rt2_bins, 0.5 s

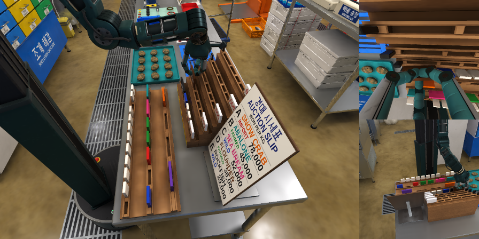R 489 -126 948, -3 11 -99, -80 -60 -5, 3, tips 0 -6 151, 6 3 149, -14 8 152. Base. Camera 115 -682 1411, 31 58 -75, 87 -49 -3

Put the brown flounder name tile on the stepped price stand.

0 129 127 122 128 126 126 245 128 128 128 128 128 128 128 128 128 128 128 128
